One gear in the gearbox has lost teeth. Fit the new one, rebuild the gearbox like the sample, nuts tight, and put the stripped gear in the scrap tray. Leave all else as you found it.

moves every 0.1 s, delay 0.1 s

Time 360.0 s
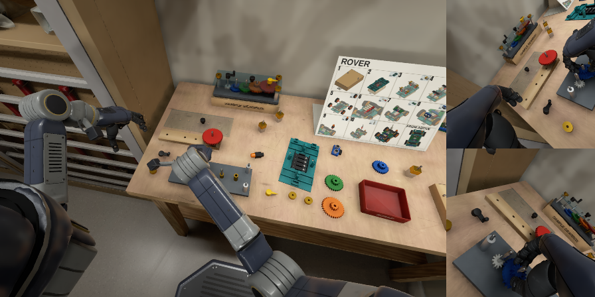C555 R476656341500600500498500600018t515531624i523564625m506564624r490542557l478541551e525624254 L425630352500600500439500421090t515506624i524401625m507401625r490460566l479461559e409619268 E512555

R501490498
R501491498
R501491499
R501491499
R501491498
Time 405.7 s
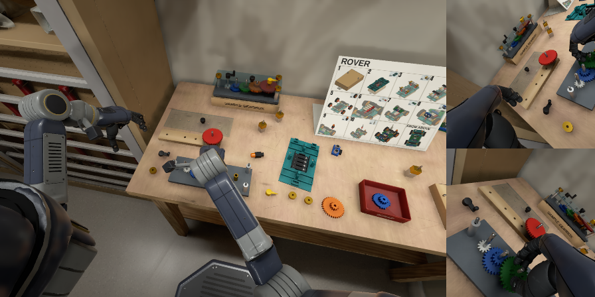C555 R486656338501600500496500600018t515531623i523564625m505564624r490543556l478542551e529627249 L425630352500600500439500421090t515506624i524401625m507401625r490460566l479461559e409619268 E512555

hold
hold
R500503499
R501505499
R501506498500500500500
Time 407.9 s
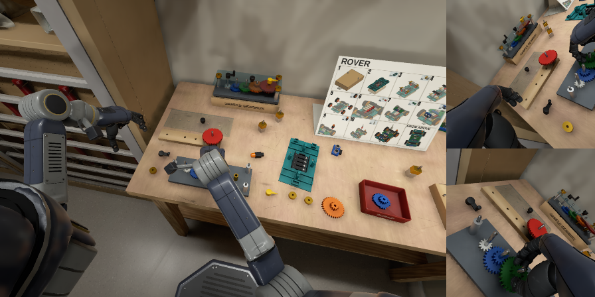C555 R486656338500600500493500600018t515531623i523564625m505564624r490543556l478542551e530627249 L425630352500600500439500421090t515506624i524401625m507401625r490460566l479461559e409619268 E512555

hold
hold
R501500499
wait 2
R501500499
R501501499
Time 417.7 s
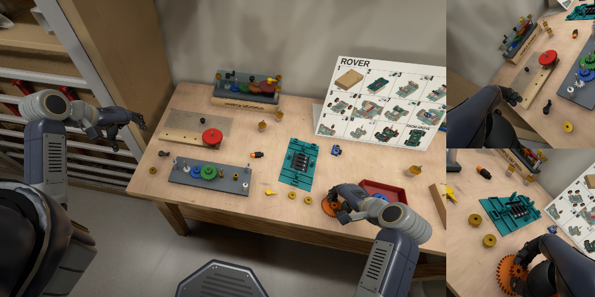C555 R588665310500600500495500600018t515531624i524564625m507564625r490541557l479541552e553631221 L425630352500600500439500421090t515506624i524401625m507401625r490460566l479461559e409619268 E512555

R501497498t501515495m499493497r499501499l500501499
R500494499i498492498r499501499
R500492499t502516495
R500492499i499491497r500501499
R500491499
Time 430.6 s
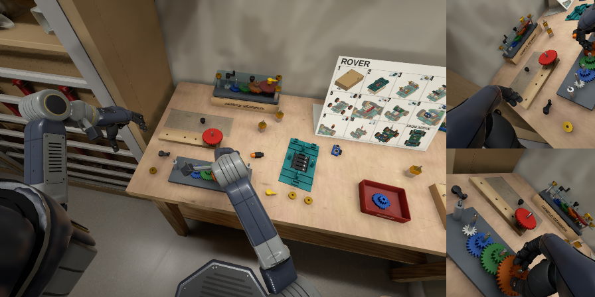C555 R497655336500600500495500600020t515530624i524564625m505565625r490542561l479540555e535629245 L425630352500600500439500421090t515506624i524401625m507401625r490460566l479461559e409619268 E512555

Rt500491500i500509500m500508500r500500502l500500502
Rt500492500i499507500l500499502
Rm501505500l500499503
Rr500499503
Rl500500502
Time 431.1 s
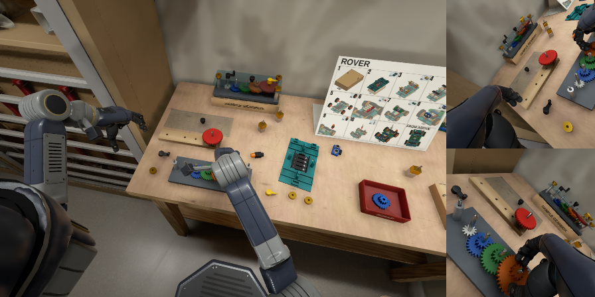C555 R497655336500600500495500600037t515521624i524573625m506573625r490541564l479539558e535629245 L425630352500600500439500421090t515506624i524401625m507401625r490460566l479461559e409619268 E512555

hold
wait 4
R501496499
R500492498
R500489498
R501486498
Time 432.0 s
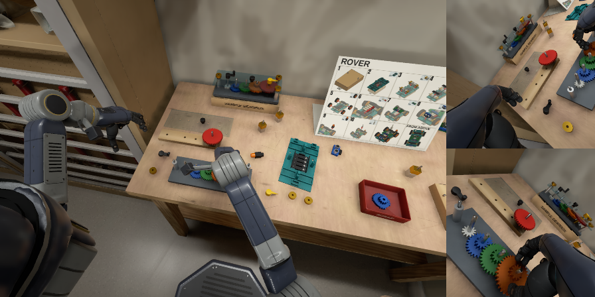C555 R497653336500600500495500600038t515521624i524573625m506574625r490540566l479539559e534629245 L425630352500600500439500421090t515506624i524401625m507401625r490460566l479461559e409619268 E512555

R503484499
R505482498
R509481496500499500500
R514482495501498500500e498500500
R523485493500497500500
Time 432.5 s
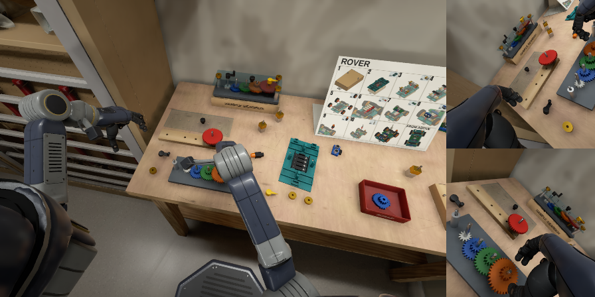C555 R500644335500600500494500600038t515521624i524573625m506574625r490540566l479539559e533629246 L425630352500600500439500421090t515506624i524401625m507401625r490460566l479461559e409619268 E512555

R531489491500497500500
R536494490500497500500
R538497489500497500500
R541498488500497500500
R542498488500497500500
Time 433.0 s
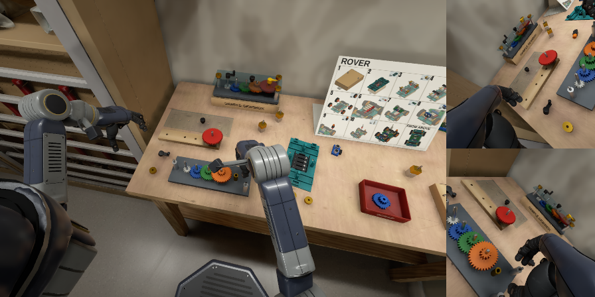C555 R518640331500600501488499599038t515521624i524573625m506574625r490540566l479539559e541631241 L425630352500600500439500421090t515506624i524401625m507401625r490460566l479461559e409619268 E512555

R541497489500497499500
R540497489499496499500
R541497488499496500500
R541496488500497500500
R539496489500497500500
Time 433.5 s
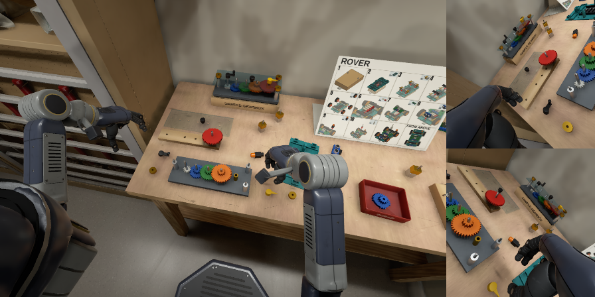C555 R541638325500600500482500598038t515521624i524573625m506574625r490540566l479539559e547632237 L425630352500600500439500421090t515506624i524401625m507401625r490460566l479461559e409619268 E512555

R536497490500497500500
R528498491500498500500
R520499493500499500500
R511499496
hold
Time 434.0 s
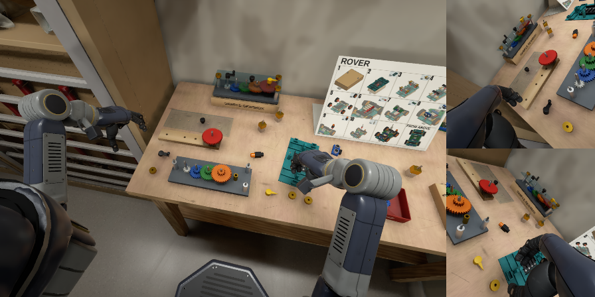C555 R556637320500600500478500597038t515521624i524573625m506574625r490540566l479539559e547632237 L425630352500600500439500421090t515506624i524401625m507401625r490460566l479461559e409619268 E512555

hold
hold
L508501502500498500500
L517502505500497500500
L526503508500495500500
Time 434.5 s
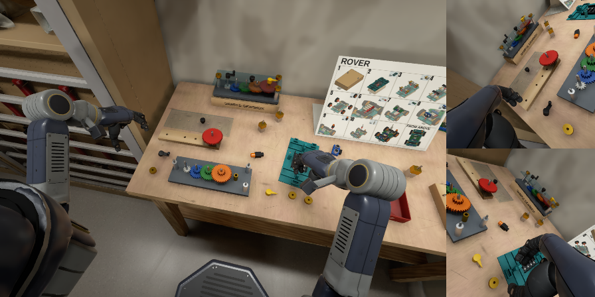C555 R556637320500600500478500598038t515521624i524573625m506574625r490540566l479539559e547632237 L428631354500600500441500419090t515506624i524401625m507401625r490460566l479461559e410619269 E512555

L532503511500493500500
L536503514501493500500
L538504515501492500500
L538504514500491500500
L539503514500492500500e507497517
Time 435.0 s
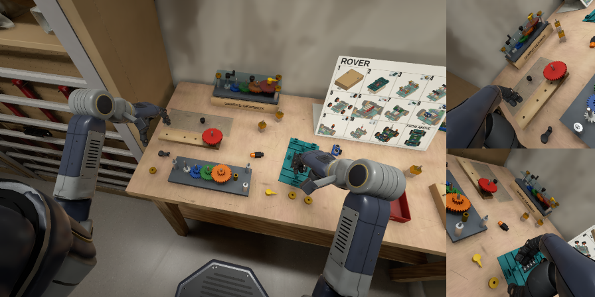C555 R556637320500600500478500598038t515521624i524573625m506574625r490540566l479539559e547632237 L448633362500600499454499411090t515506624i524401625m507401625r490460566l479461559e415621276 E512555

L539504514501492500500
L539505514501492500500
L539505515500492500500
L538504515501492500500
L536506511501493500500
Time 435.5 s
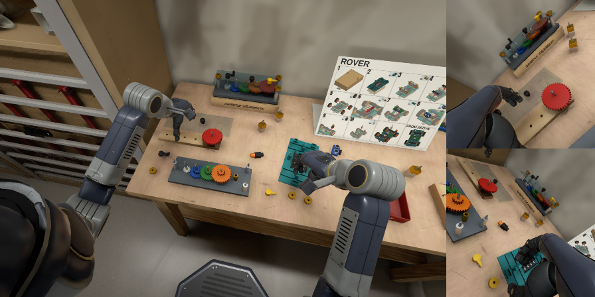C555 R556637320500600500478500598038t515521624i524573625m506574625r490540566l479539559e547632237 L469637371500600499468499405090t515506624i524401625m507401625r490460566l479461559e422619288 E512555

L532509507501494500500
L528511505501495500500e511498512
L525513504500496500500
L522513504500497500500
L519513503501497500500
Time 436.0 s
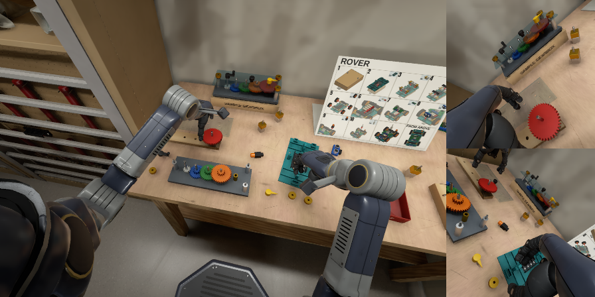C555 R556637320500600500478500598038t515521624i524573625m506574625r490540566l479539559e547632237 L485643374500600499477499403090t515506624i524401625m507401625r490460566l479461559e428618294 E512555

L511513501
L504513499
L501513499
L500511500
L499509500
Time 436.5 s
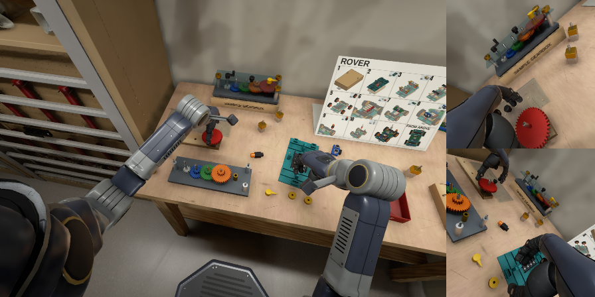C555 R556637320500600500478500598038t515521624i524573625m506574625r490540566l479539559e547632237 L488651375500600500478500402090t515506624i524401625m507401625r490460566l479461559e431619293 E512555

L500506500
L500503499
hold
hold
hold
hold
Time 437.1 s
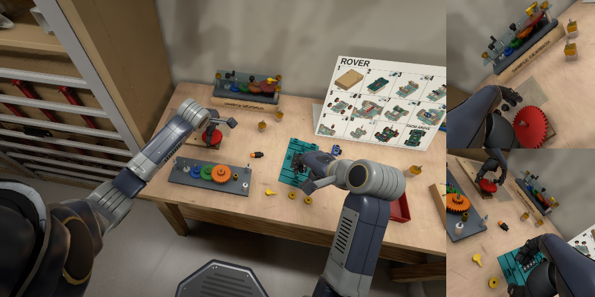C555 R556637320500600500478500598038t515521624i524573625m506574625r490540566l479539559e547632237 L487653375500600500478500402090t515506624i524401625m507401625r490460566l479461559e431620292 E512555

L500500499
L500502499
L500505499
L500506499
L500506499
L500505499
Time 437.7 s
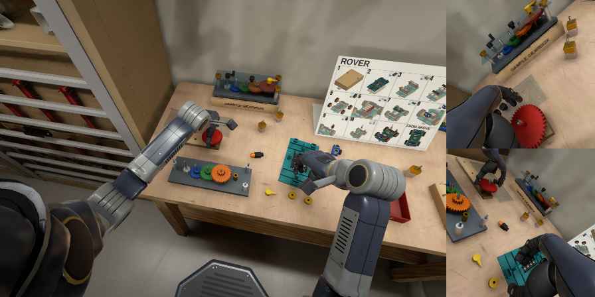C555 R556637320500600500478500598038t515521624i524573625m506574625r490540566l479539559e547632237 L487655375500600500479500402090t515506624i524401625m507401625r490460566l479461559e431620291 E512555

L500504499
L500503499
L500502499
hold
hold
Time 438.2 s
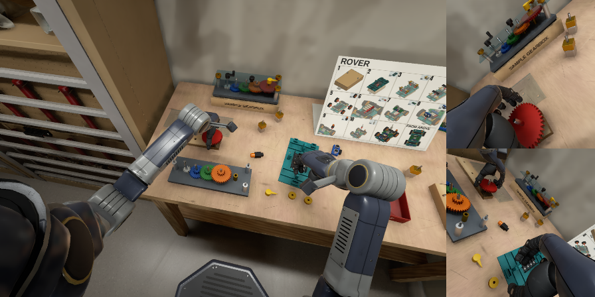C555 R556637320500600500478500598038t515521624i524573625m506574625r490540566l479539559e547632237 L488657375500600500478500402090t515506624i524401625m507401625r490460566l479461559e431621291 E512555

hold
Lt500491500i500509500m500509500
Lt500497500i500502500m500502500
Lt500490501i500504500m499505500r500500498l500499499
Lt500496500i500504500m500505500r500501500l500499500
Li500505500m500505500r500500501
Lt500501500i500501500m500501500r500500501l500500501
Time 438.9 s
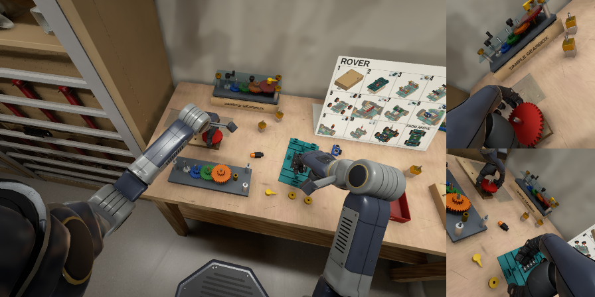C555 R556637320500600500478500598038t515521624i524573625m506574625r490540566l479539559e547632237 L488657375500600500478500402076t515498625i524408625m506407625r490460566l479460559e431621291 E512555

Lt500490501i500503501m500504500r500499499l500500499
Lt501480500i499507501m500508500r500500497l500500497
Lt501476499i499511500m500511499
Li499511500r500500497l501499497
Lt501478499i499512500m500512499r500500497
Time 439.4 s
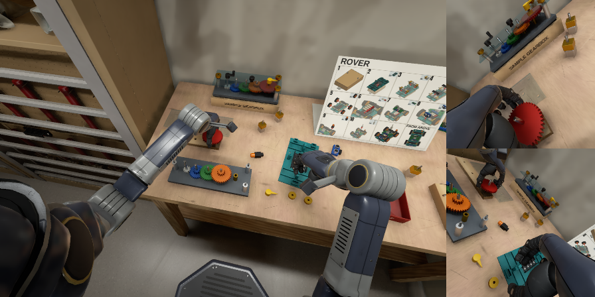C555 R556637320500600500478500598038t515521624i524573625m506574625r490540566l479539559e547632237 L488657375500600500478500402072t515495625i524408626m506408625r490460564l479460557e431621291 E512555

Lr500500497l501499498
Lr500500497l500500498
Ll500500498
Lm499512499r500499497l500500498
hold
Lr500499498l500499498
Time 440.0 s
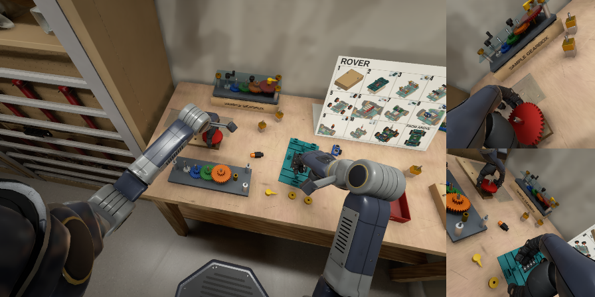C555 R556637320500600500478500598038t515521624i524573625m506574625r490540566l479539559e547632237 L487657375500600500478500402072t516496625i523409625m506408625r490459558l479459552e431621291 E512555

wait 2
L500498499t500478498r500499499
L500497499
L499496499
L499495499
L500493499
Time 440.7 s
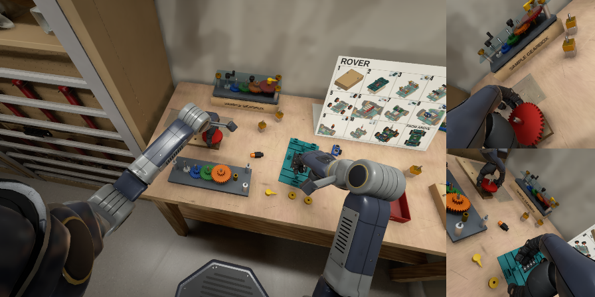C555 R556637320500600500478500598038t515521624i524573625m506574625r490540566l479539559e547632237 L487656375500600500479500402072t515495625i523409625m506408625r490458557l479458551e431621291 E512555

L500492498
L501491499e497496505
L501490499
L500488499
L500487499
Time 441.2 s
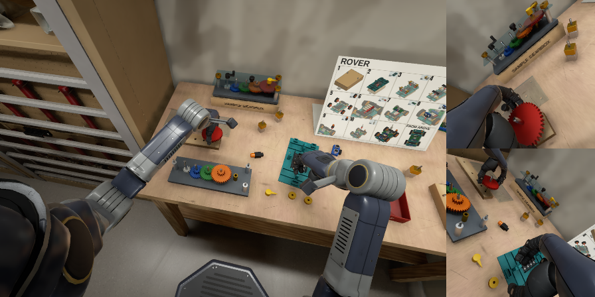C555 R556637320500600500478500598038t515521624i524573625m506574625r490540566l479539559e547632237 L487652375500600500479500402072t515495625i523409625m506408625r490458557l479458551e430619293 E512555

L500488499
L501490499
L500492499
L500493499
hold
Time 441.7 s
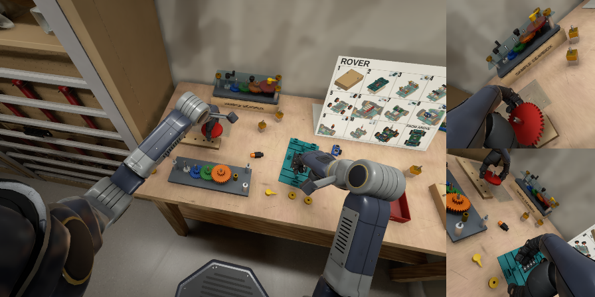C555 R556637320500600500478500598038t515521624i524573625m506574625r490540566l479539559e547632237 L487647375500600500479500402072t515495625i523409625m506408625r490458557l479458551e430618295 E512555

L500498499
hold
hold
hold
L501495496
L503490493
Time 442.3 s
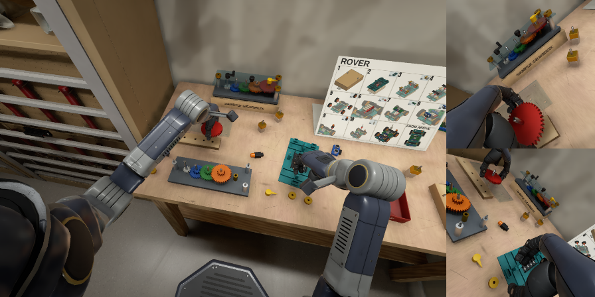C555 R556637320500600500478500598038t515521624i524573625m506574625r490540566l479539559e547632237 L488645375500600500478500402072t515495625i523409625m506408625r490458557l479458551e430618295 E512555

L504485491
L506482488
L512487477500501500500
L517495466500502499500e503508489
L520499460
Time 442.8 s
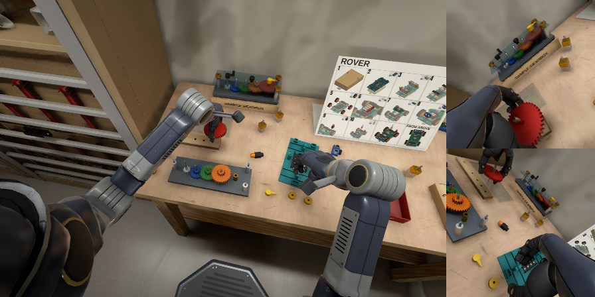C555 R556637320500600500478500598038t515521624i524573625m506574625r490540566l479539559e547632236 L493639364500600501477501403072t515495625i523409625m506408625r490458557l479458551e431619293 E512555

L519498459501501500500
L520498459501502500500t499478499m501512499r499499499
L520500460500502499500e506508487
L518501463500502499500
L516502467
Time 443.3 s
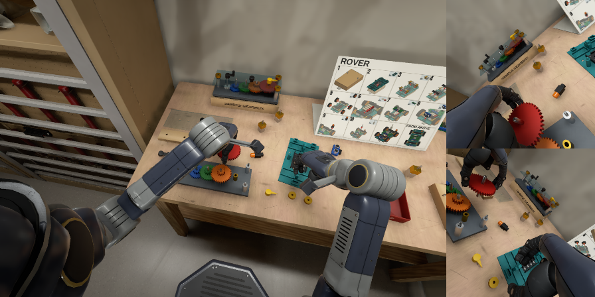C555 R556637320500600500478500598038t515521624i524573625m506574625r490540566l479539559e547632237 L504639343502600502474503403072t513496625i524409625m506408625r490457556l479458551e435625284 E512555

L513506472500501500500t502478499
L510509479
L505509488
L501508496
L500508499
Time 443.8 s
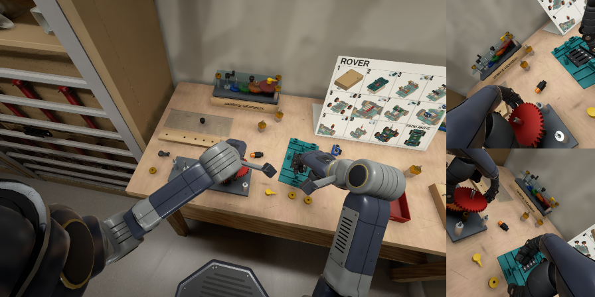C555 R556637320500600500478500598038t515521624i524573625m506574625r490540566l479539559e547632237 L508643334502600502473503404072t514496625i524409625m506408625r489457556l479458551e437628277 E512555

L500507499
L500505499
L499504499
Lt503477499
hold
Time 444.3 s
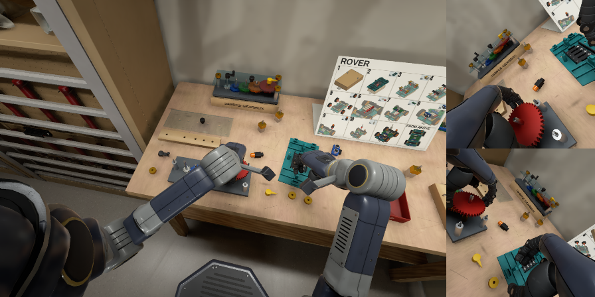C555 R556637320500600500478500598038t515521624i524573625m506574625r490540566l479539559e547632237 L508646334502600502473502404072t514496625i524409625m506408625r489457556l479458551e438629274 E512555

hold
hold
hold
L499500500
hold
hold
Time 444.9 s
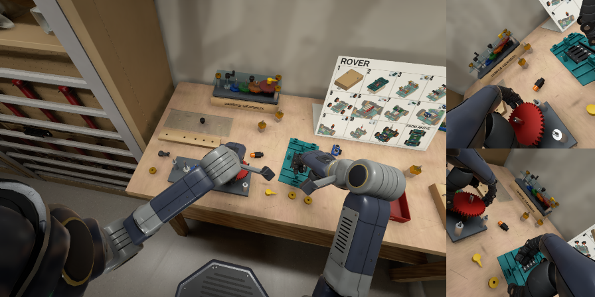C555 R556637320500600500478500598038t515521624i524573625m506574625r490540566l479539559e547632237 L508646334502600502473503404072t516496625i523409625m506409625r489457556l479458551e438629274 E512555

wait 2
L500500498
L500501498
L500501499
L499501499
L499501499
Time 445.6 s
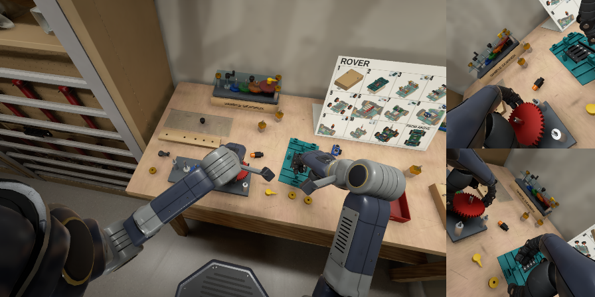C555 R556637320500600500478500598038t515521624i524573625m506574625r490540566l479539559e547632237 L508647334502600502473502404072t516496625i523409625m506409625r489457556l479458551e438629273 E512555

L499502499t500477499i500510500m499511499
L500502499
hold
hold
hold
L499501499
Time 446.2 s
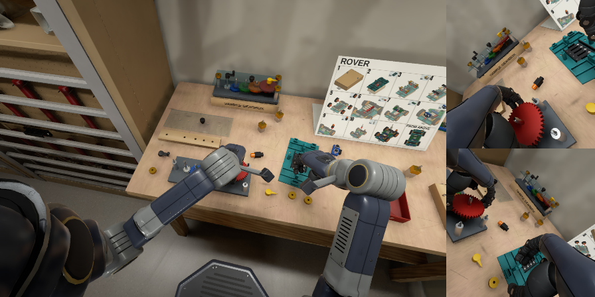C555 R556637320500600500478500598038t515521624i524573625m506574625r490540566l479539559e547632237 L508648334502600502473502404072t515495625i524409625m506409625r489457556l479458551e438629272 E512555

L499503499
L500505499e498500498
L500504499
L499502499
hold
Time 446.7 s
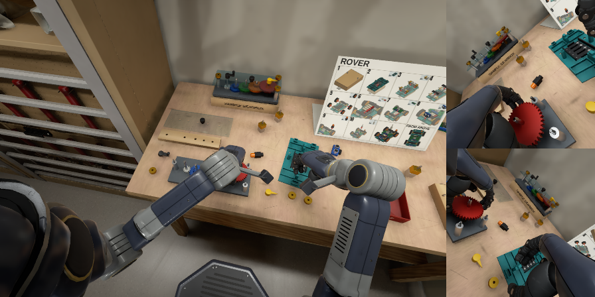C555 R556637320500600500478500598038t515521624i524573625m506574625r490540566l479539559e547632237 L508650334502600502473502404072t515495625i524409625m506408625r489457556l479458551e438630270 E512555

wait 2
L500500500
hold
L499502499
L499503499
L500503499
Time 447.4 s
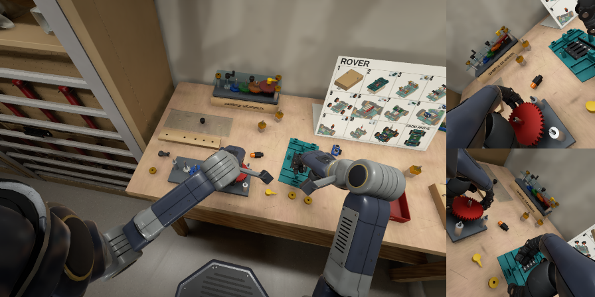C555 R556637320500600500478500598038t515521624i524573625m506574625r490540566l479539559e547632237 L508651334502600502473502404072t515495625i524409625m506409625r489457556l479458551e438630269 E512555

L500503499
L499503498
L499502498
L500501499
L500501499
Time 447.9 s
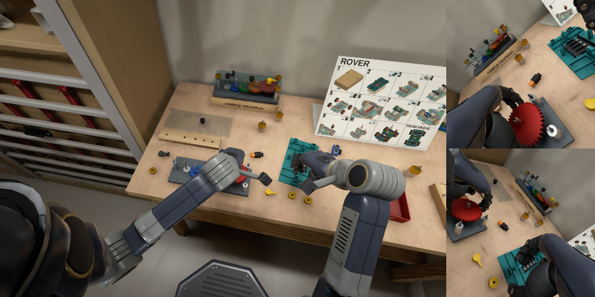C555 R556637320500600500478500598038t515521624i524573625m506574625r490540566l479539559e547632237 L508653334502600502473503404072t515495625i524409625m506408625r489457556l479458551e438630268 E512555

L500501499
hold
hold
hold
L500500499
L500501500500499500500
